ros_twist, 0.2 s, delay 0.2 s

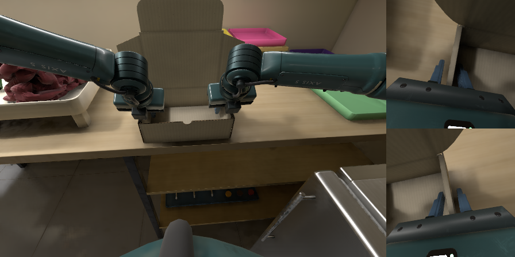R 531 -129 37, 53 -3 -85, 2 -100 5, 30. L 528 104 36, 55 9 -83, 1 -99 -10, 30. Base. Head -4 42. Camera 113 -6 340, 74 -5 -67, -7 -100 0

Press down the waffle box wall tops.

right_twist: {linear: {x: 0.002, y: -0.002, z: -0.028}, angular: {x: -0.10, y: -0.04, z: -0.01}}
right_gripper: {position: 0.030}
left_twist: {linear: {x: 0.001, y: 0.001, z: -0.026}, angular: {x: 0.00, y: -0.01, z: 0.00}}
left_gripper: {position: 0.030}
cmd_vel: {linear: {x: 0.000, y: 0.000}, angular: {z: 0.00}}
head: {pan: 0.00, tilt: 0.00}
